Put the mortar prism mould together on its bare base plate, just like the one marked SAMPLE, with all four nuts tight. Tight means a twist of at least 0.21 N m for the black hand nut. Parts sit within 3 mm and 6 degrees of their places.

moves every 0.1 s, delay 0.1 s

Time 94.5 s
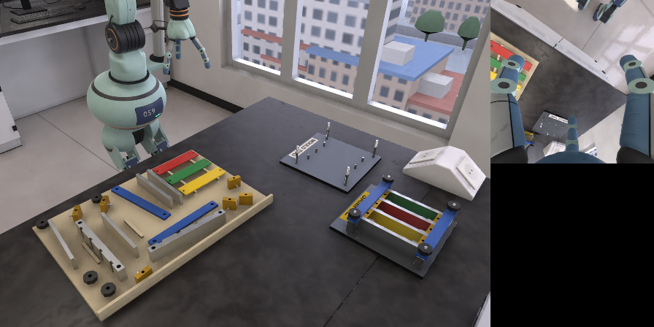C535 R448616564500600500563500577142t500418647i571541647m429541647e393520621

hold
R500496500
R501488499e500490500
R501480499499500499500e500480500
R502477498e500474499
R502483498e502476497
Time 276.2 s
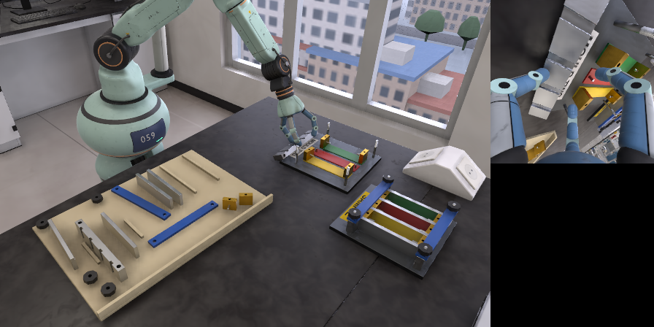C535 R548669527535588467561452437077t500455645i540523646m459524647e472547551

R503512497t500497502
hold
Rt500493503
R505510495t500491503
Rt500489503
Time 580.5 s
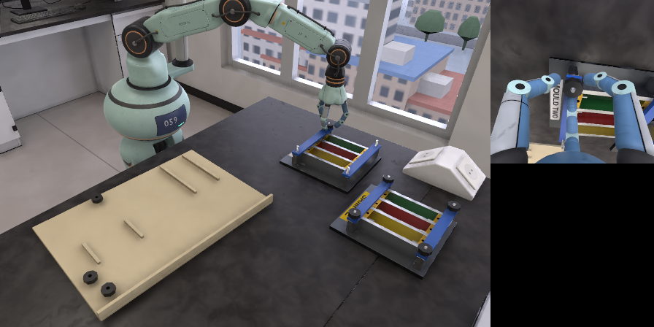C535 R574662540499600501554501416041t500472647i524514646m475514647e496570563

R500500500500445500500
R500500500500445500500
R500500500500445500500
R500500500500445500500
R500500500500445500500
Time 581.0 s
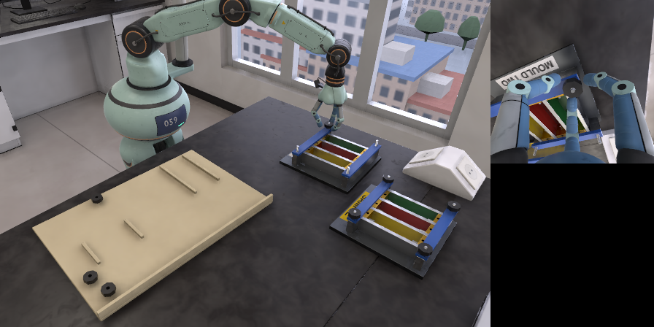C535 R574662540499600500600501505041t500472647i524514646m475514647e496570563

R500500500500445500500
R500500500500445500500
R500500500500445500500
R500500500500445500500
R500500500500445500500
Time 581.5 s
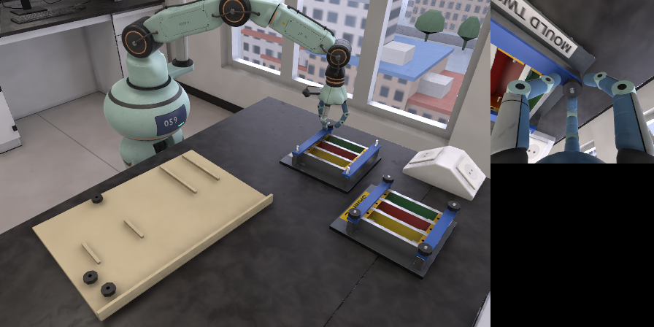C535 R574662539499600500546500589041t500472647i524514646m475514647e496570563

R500500500500445500500
R500500500500446500500
R500500500500446500500t500505500i496498500m505498500
R500500500500445500500
R500500500500448499500t500505500m505498500
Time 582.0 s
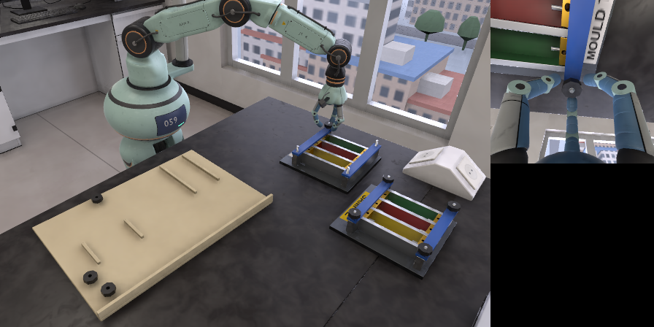C535 R574662539499600500447499585039t500473647i524514646m476514647e496571563

R500500500500469499500t500505500i496498500m505497500
R500500500500490500500t500505500i496498500m505497500
Rt500500499m501499500
Ri496498500
Rt500508497i494496497m508495496
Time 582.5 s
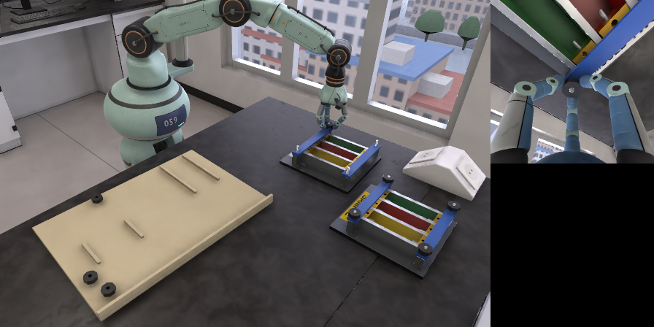C535 R574662539499600500413499550029t500477647i518511647m481511648e496570563

Rt500518493i484491491m519489489
R500500500500503500500t500520492i480489488m523487487
R500500500500521500500
R500499501500541500500t500520491i478488487m525485485
R500499501500550500500t500518492i479489488m522485487
R500499500500550500500t500521490i476489485m524483484
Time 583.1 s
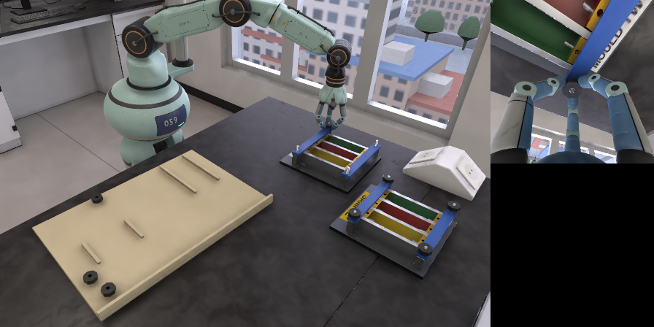C535 R574662539499600500433499574024t500480646i518509646m483511646e496570563

R500499500500551500500t500523488i473488483m526481482
R500499500500551500500t500524487i472487481m527480480
R500499500500551500500
R500499500500550500500
R500499500500551500500
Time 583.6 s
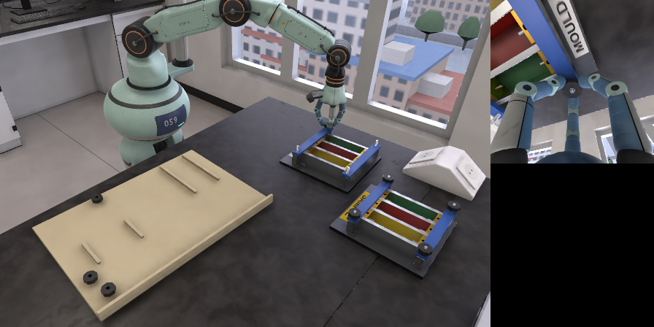C535 R574662539499600500523500597024t500480646i517509646m483511646e496570563

R500499500500550500500t500523488i471488482
R500499500500551500500
R500499500500551500500
R500499500500551500500
R500499500500551500500
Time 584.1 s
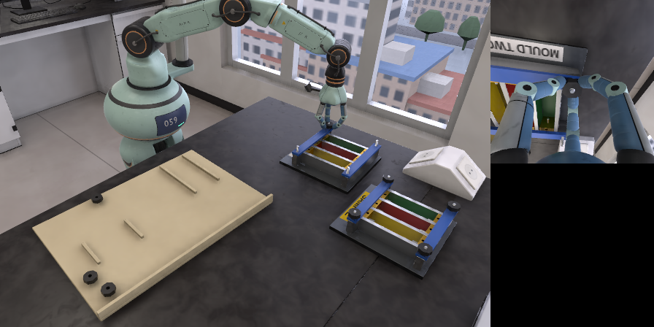C535 R574662540499600500593501537024t500480646i517509646m483511646e496570563

R500499499500551500500
R499499499500551500500
R499499499500551500500i471489481m527479480
R499499499500550500500
R499499499500545499500
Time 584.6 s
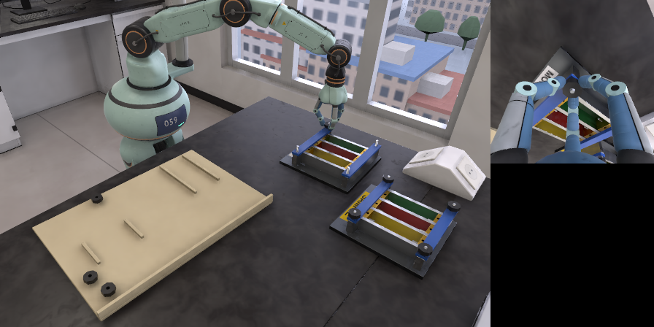C535 R574662540499600500583501445024t500480646i517509646m483511646e496571563

R499499500500539499500
R499499500500534500500i469490481m525478481
R499499500500530500500
R499499500500528500500i468493481m523475481
R499499499500526500500
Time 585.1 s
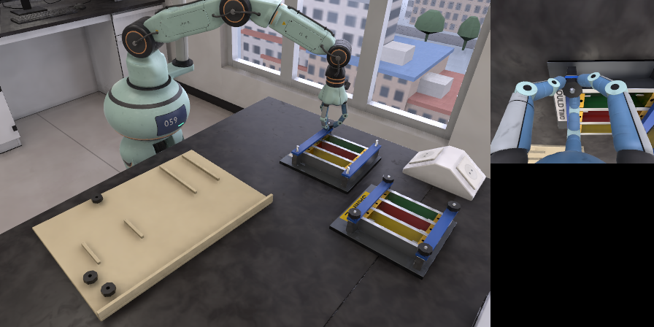C535 R574662540499600500526500404024t500481646i519506646m485514646e496570563

R499499499500517500500i466496480m521472480
Ri465499481m520470480
Rt501522488i464501481m518469481
Rt501522488m518468480
Rt501517492i471499486m516475486
Rt500506498i491499497m506493497
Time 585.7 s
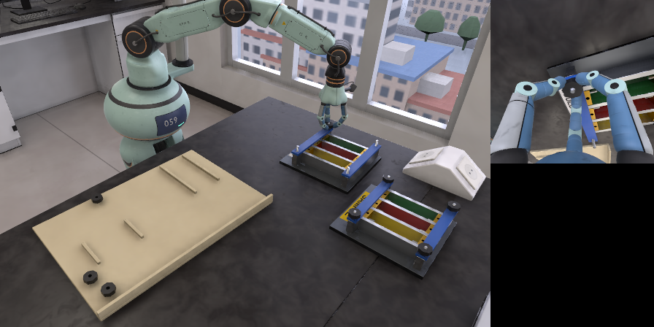C535 R574662540499600500503500400024t500481646i520503645m488516646e496570563

Rt500499500i501500500m499501500
Rt500497500i502502500m497501500
Rt500495500i503504500m495502500
Rt500493499i504507500m490501500
Rt500494500i503510501m491498501
Rt500497500i500508501m493497501
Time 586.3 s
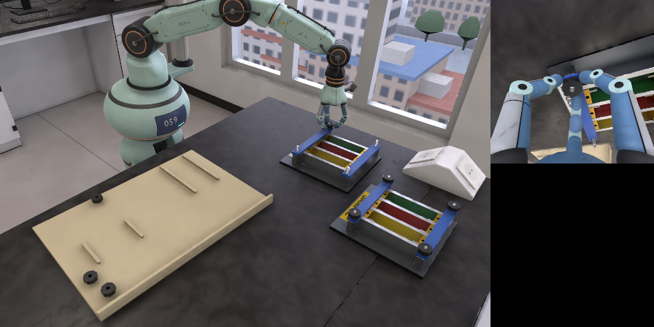C535 R574662539499600500502500400037t500473646i525507646m481518646e496570563

Rm497497500
Rm498498500
Ri499500500
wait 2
R500491500
R500482500
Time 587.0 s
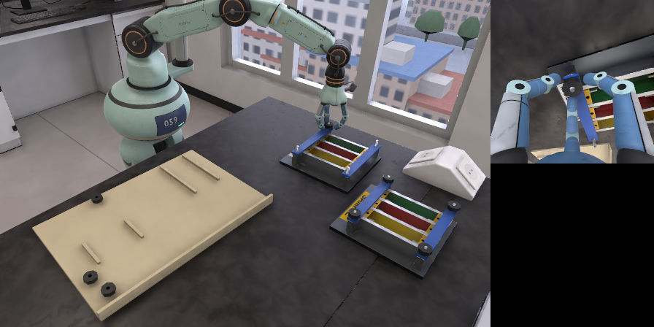C535 R574662539499600500502500400040t500472646i524514647m476514646e496570563

R500479501
R500481501
R500488500
hold
hold
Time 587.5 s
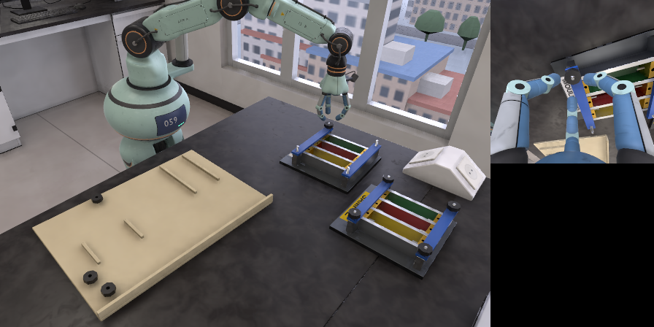C535 R574653540499600500502500400040t500472646i524514647m476514646e494566564

hold
B500499500
B500495500
B501490500
B502485500
B502480500
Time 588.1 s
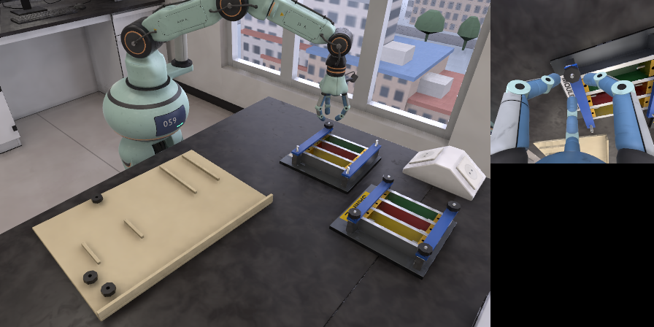C535 R572653538499600500502500400040t500472646i524514647m476514646e493566562

B503475500
B503472499
B503469499
B504466500
B504465500
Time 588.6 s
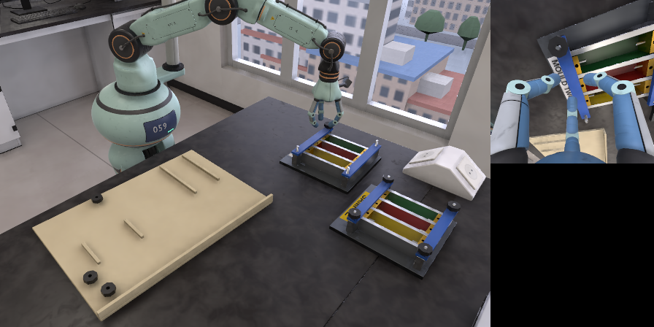C535 R564653526499600500502500400040t500472646i524514647m476514646e485566551

B504464500
B504463499
B504464499
B503466500
B503469500
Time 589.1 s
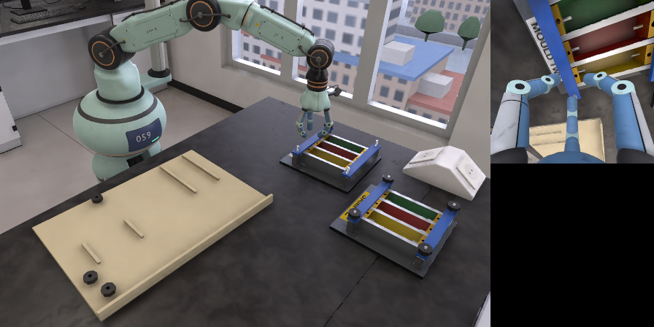C535 R552653510499600500502500400040t500472646i524514647m476514646e473566534

B503471500
B503475500
B502479500
B502484499
B501489499
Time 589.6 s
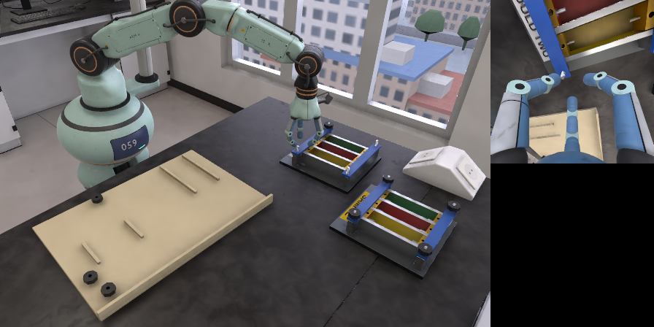C535 R543653497499600500502500400040t500472646i524514647m476514646e464566522

B500494500
hold
hold
hold
hold
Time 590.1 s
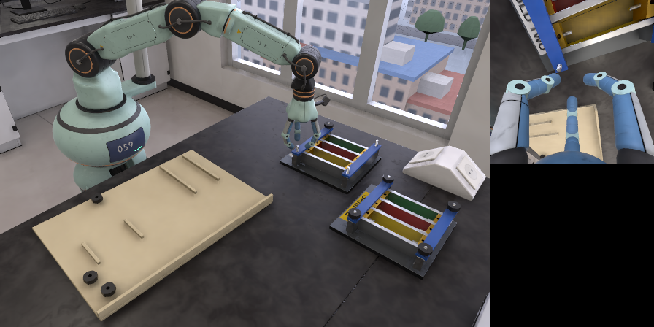C535 R541653495499600500502500400040t500472646i524514647m476514646e462566520

hold
hold
hold
R494496495
R486492489500499500500
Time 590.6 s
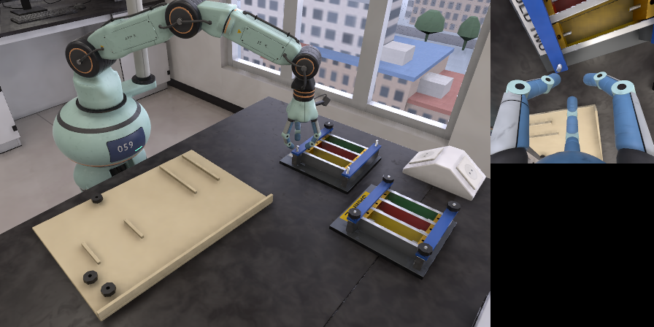C535 R541653495499600500502500400040t500472646i524514647m476514646e462566520

R476491480
R467495473500498500500
R461497468
R458498466500498500500
R458499466500498501500
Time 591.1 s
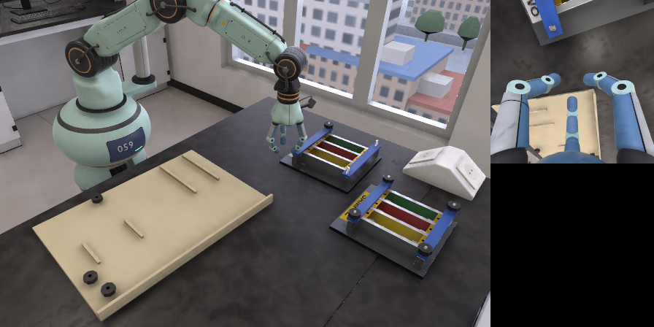C535 R527650483500600500504500400040t500472646i524514647m476514646e453553514

R458500466500498501500
R459500466500498501500
R458500465500497500500
R458500466
R457500466500498501500
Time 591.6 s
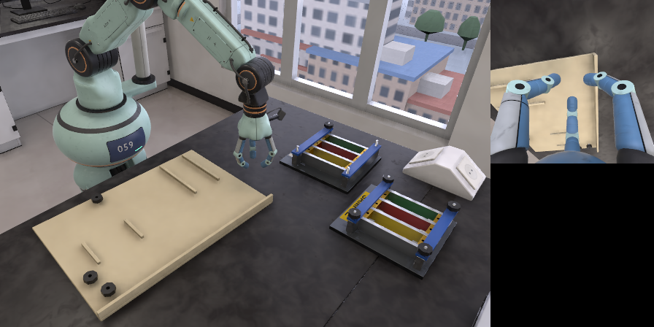C535 R504650465500600501509501400040t500472646i524514647m476514646e441544506

R458500466499498501500
R459500466499498501500
R458499465500498500500
R458500466500498500500
R458501466500498501500
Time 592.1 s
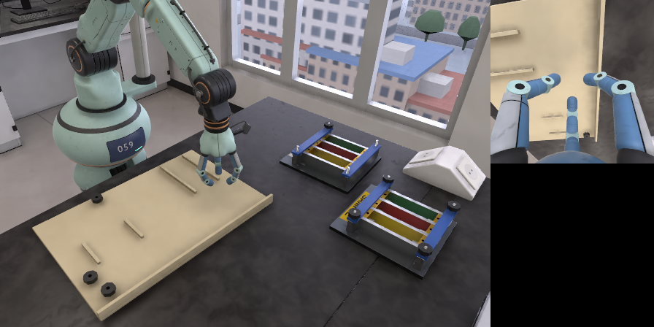C535 R480649446500600501512500401040t500472646i524514647m476514646e430539497

R458500465500498501500
R458500466500498501500
R458500466499498501500
R458500466499497500500
R458500466
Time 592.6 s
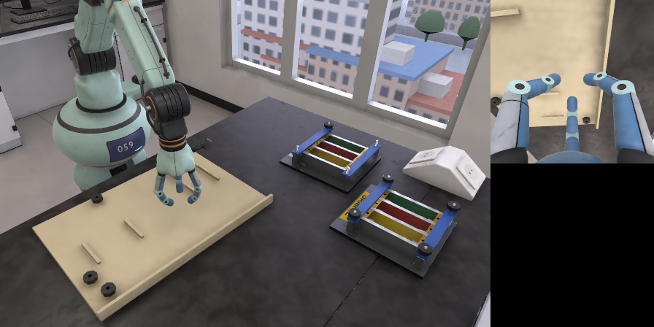C535 R457649427500600501517501401040t500472646i524514647m476514646e419539488

R458500466500498500500
R458500466500498501500
R458502466500498501500
R459504466499498500500
R459508467499498500500
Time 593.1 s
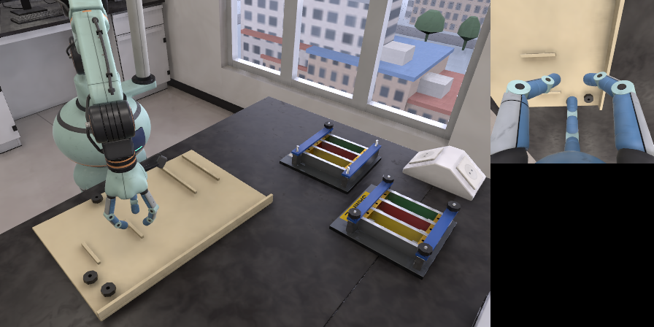C535 R434650409500600501521501402040t500472646i524514647m476514646e408544478

R460512467499498501500
R464519471500498501500
R470524476
R481524484499499500500
R491521492
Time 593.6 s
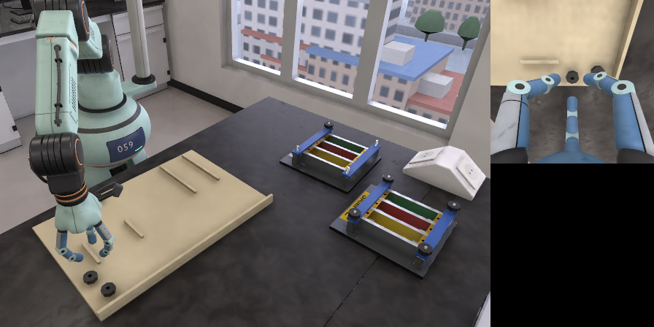C535 R414658392500600502524502403040t500472646i524514647m476514646e399556467

R497511497
hold
hold
hold
R501507500
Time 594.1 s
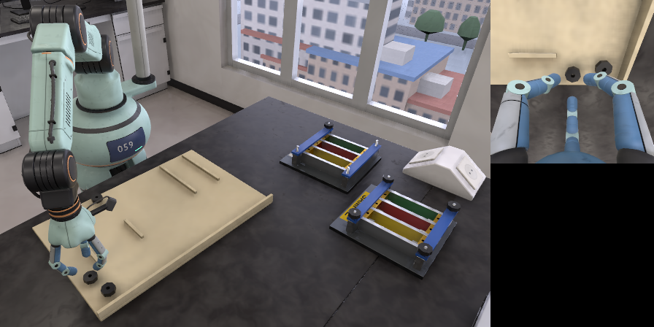C535 R411664390500600501525501403040t500472646i524514647m476514646e398560464

R501514499
R500518499
R500519500
R500516500
R500513500
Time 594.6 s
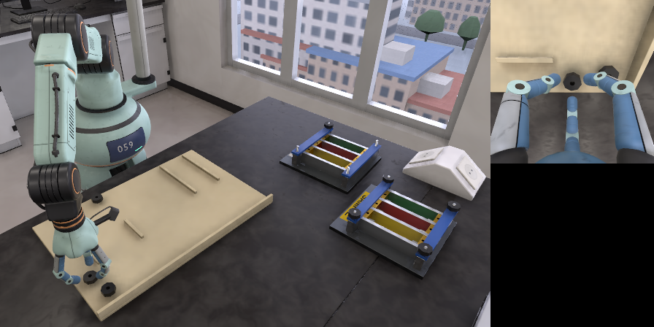C535 R411672390500600501525501403040t500472646i524514647m476514646e399564463

R500508500
R500505501
hold
R500501500
Rt500505500i496498500m504498500
hold
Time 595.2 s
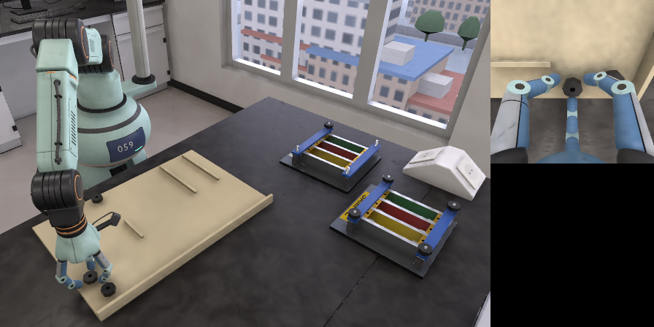C535 R411675390500600501525501403040t500472646i524514647m476514646e399566462

Rt500505500i496498500m504498500
Rt500505500i496498500m504497500
Rt500505500i496498500m504497500
Rt500505500i495498500m504497500
Rt500503499i496498498m504498498
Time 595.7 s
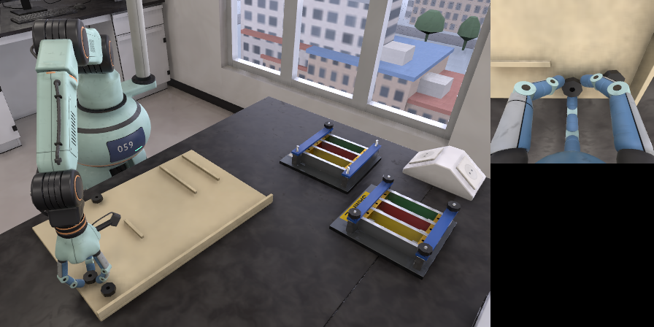C535 R411675390500600501525501403028t500479647i520511647m481511647e399566462

Rt500506496i491495495m509495495
Rt500510494i486492492m514492492
Ri487492493
Rt500510496m513493494
hold
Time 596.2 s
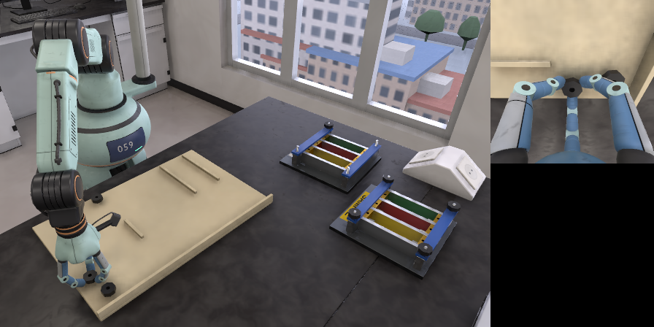C535 R411675390500600501525501403025t500480646i518511646m482510646e399566462

hold
R500498500
R500497500
R500495500
R500493500
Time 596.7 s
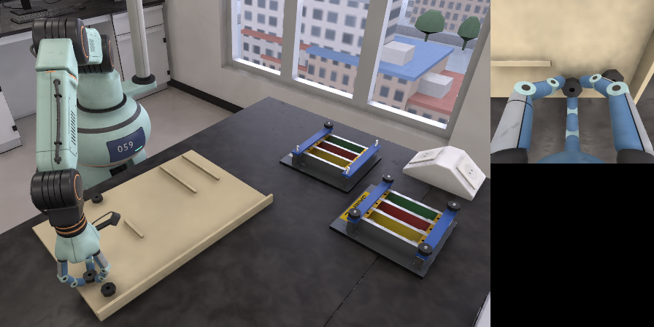C535 R411674390500600500525500403025t500479646i518510646m482511646e399566462

R500492500
R500491500
R500491500
R500492500
R500495500
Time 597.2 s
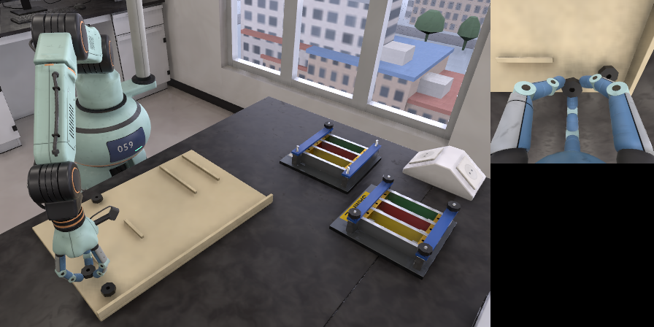C535 R411670390500600500525500403025t500479646i518510646m482511646e399563463

Ri488492494m512492494
hold
hold
R500492500
R500482501500499500500
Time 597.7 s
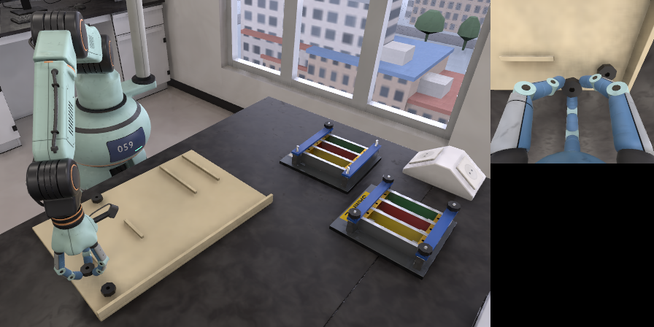C535 R411668390500600501525501403026t500479646i518510646m482510646e399562463

R503472503500497500500
R508466507500493500500
R517462515500486500500
R525464522500478500500
R532470527501472501500
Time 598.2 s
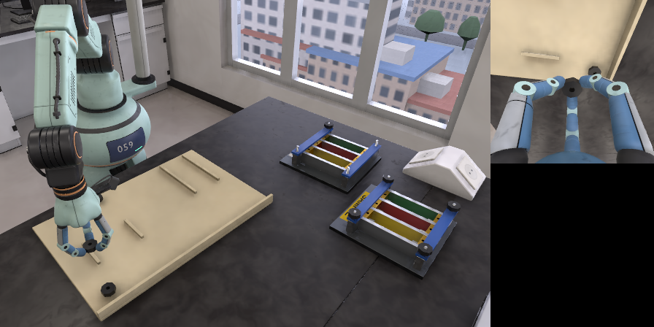C535 R417651395500600500540500408026t500479646i518510646m482510646e400552469

R536476531501469501500
R538482533501467500500
R539487534501466500500
R539491534501466500500
R540494534500465499500
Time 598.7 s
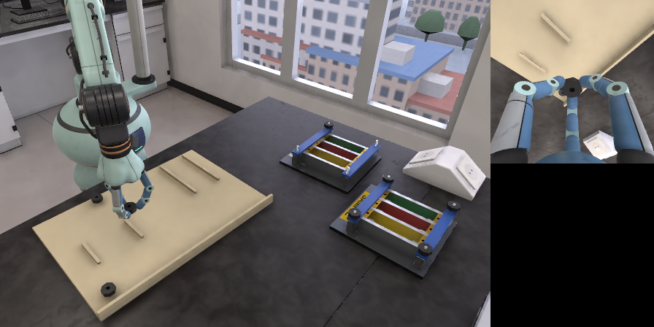C535 R437641412499600500586501449025t500479646i518510646m482510646e408539482

R541497535500465499500
R540500535501465500500
R540500534501465500500
R539500534501465500500
R540500534500465500500
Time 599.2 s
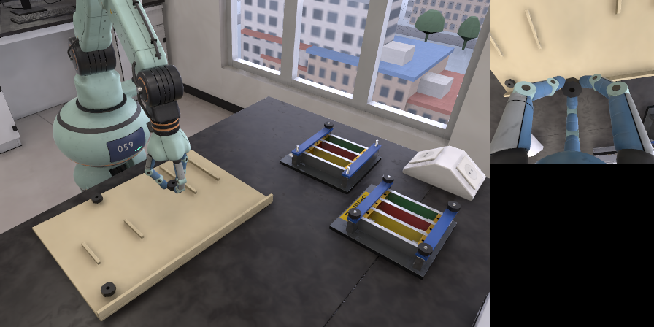C535 R459640431499600500599501513025t500479646i518510646m482510646e417534493

R540500535500465500500
R540500535501465500500
R540500535501465500500
R540500535501466499500
R540500535500465499500i489491494m511491494
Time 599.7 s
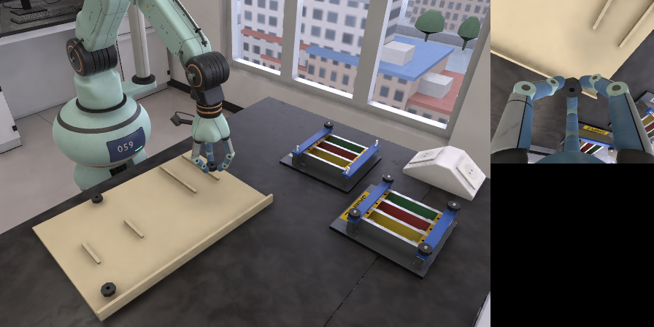C535 R481640450499600500569501572025t500479646i518510646m482510646e426534501

R540500534500465499500
R540500534500466500500
R540500534500465500500
R540500535501464500500
R539501535501465499500
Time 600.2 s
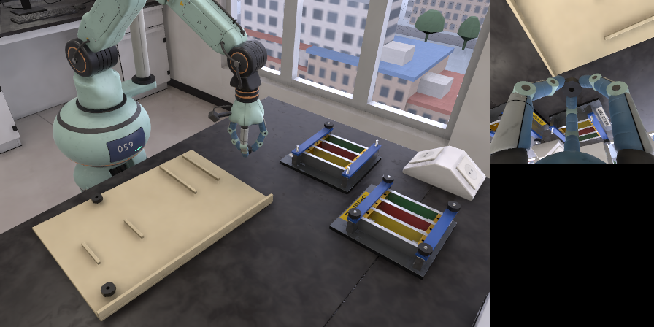C535 R503640469499600500509500600026t500479646i518509646m482510646e437537509

R540500535501465499500
R540500535500465500500
R540500535500466500500
R540500535500465499500
R540501535501465499500
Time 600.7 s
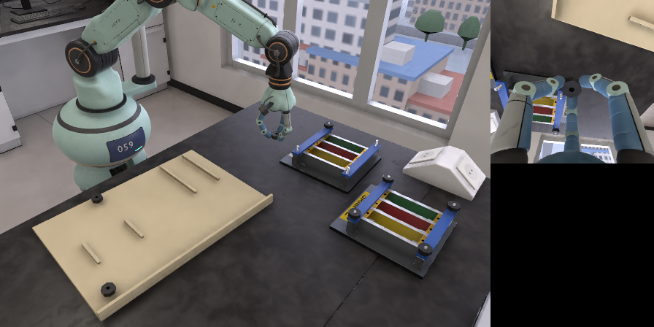C535 R525640488499600500445499583026t500479646i518509646m482510646e449546517

R539506534501466499500
R536513531500469499500
R522524519500481500500
R508533507500493500500
R501531500500499499500
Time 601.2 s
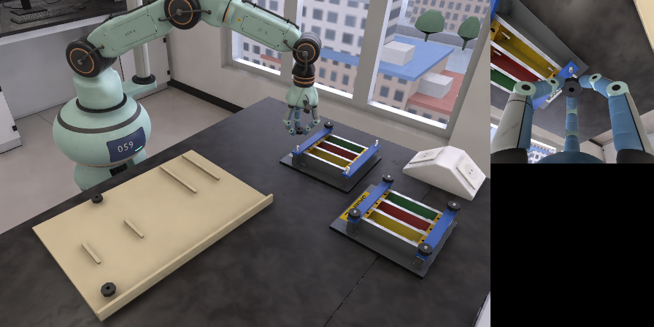C535 R542647503498600500411499546026t500479646i518509646m482510646e461561524

R499522499
R499511499
hold
hold
Rt500512495i489492495
R500500500
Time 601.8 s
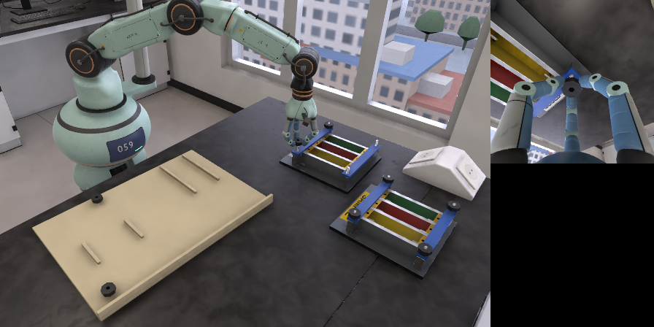C535 R542655502499600500411499546026t500479646i518509646m482510646e463565523

R500502500
R500503501
R500503501
R500502500
R500502500
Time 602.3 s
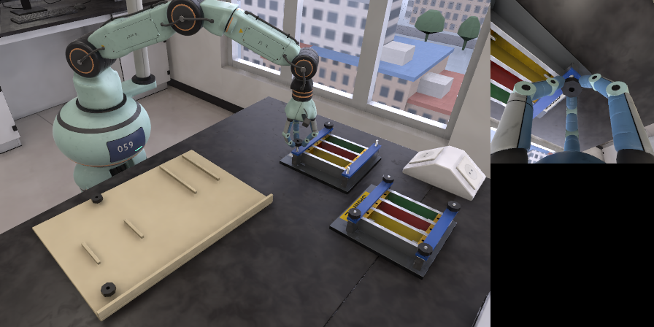C535 R542656503499600500411499546026t500479646i518510646m482510646e463565523

R500503500
R500503500
R500504500
hold
hold
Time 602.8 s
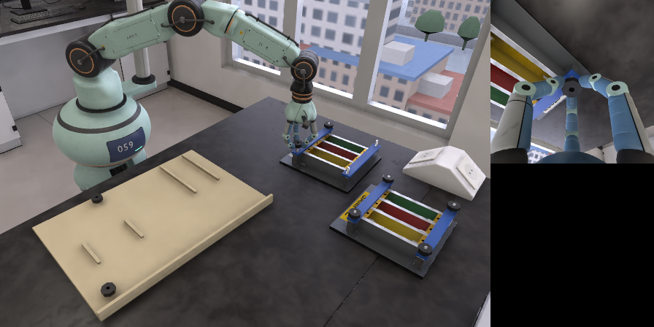C535 R542658502499600500411499546026t500479646i518509646m482510646e463566523

hold
R500502500
R500504500
R500506500
R500505500
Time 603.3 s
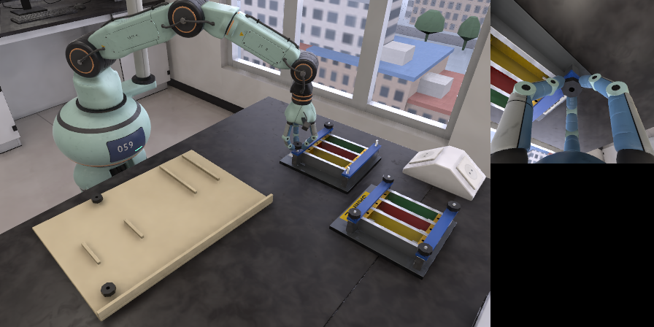C535 R542659502499600500411499546026t500479646i518509646m482510646e464566523

R500504500
R500503500
hold
hold
R500500500
R500499500500504500500
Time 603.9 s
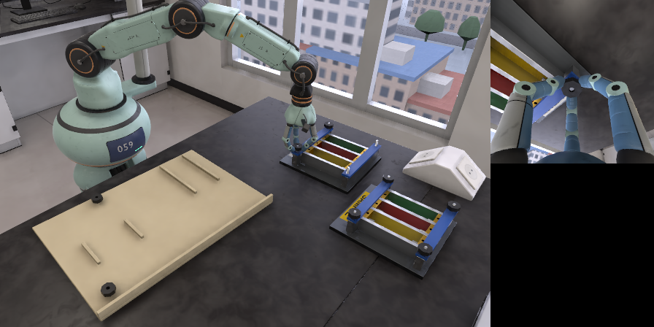C535 R542661502500600500411500546026t500479646i518509646m482510646e464567523

R500499500500523500500
R500500500500543500500
R500500500501552500500
R500500500501555500500
R500500500500556500500
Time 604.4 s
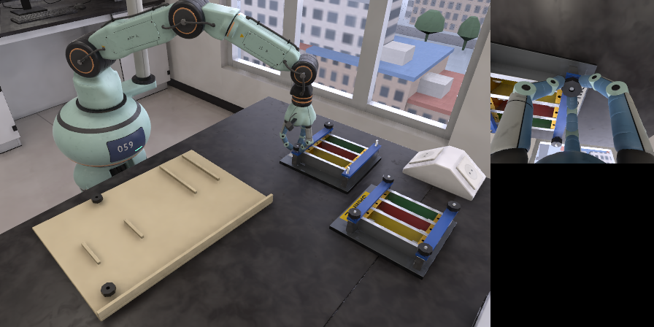C535 R542660502500600500457499590026t500479646i518509646m482510646e464567523

R499500500500555500500
R499500500500555500500
R499500500500555500500
R499500500500555500500
R499500500501555500500
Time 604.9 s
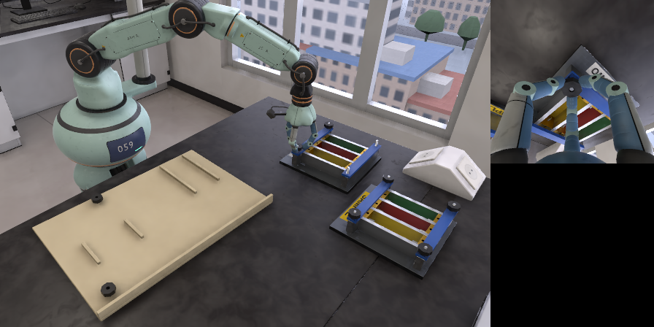C535 R542660502500600500557500582026t500479646i518510646m482510646e464567523

R499500500501555500500
R499500500500555500500
R499500500500555501500
R499500501500555500500
R499500501500555500500
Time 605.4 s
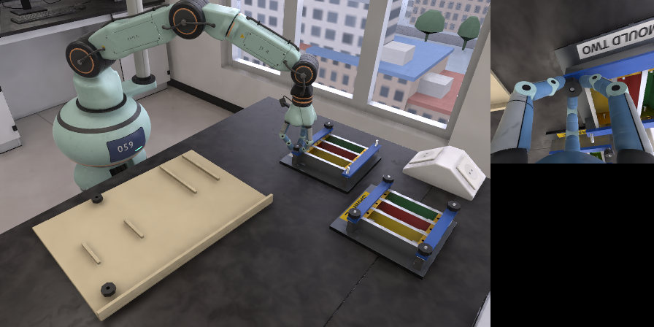C535 R542661502499600500600501492025t500480646i518510646m482510646e464567523

R499500501501555500500
R499500500501554500500
R499500501500555500500i489492494m510490494
R499500501500555500500
R499500501500554500500
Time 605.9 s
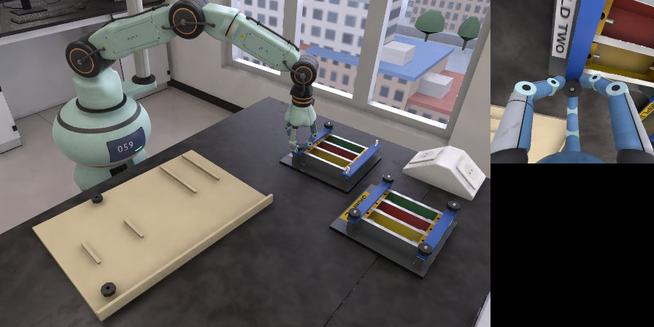C535 R542661502500600500543500410026t500480646i518510646m482511646e464567523

R499500501500554500500
R500500501500555500500
R500500501500556500500
R500500501500555500500
R500500501500554500500
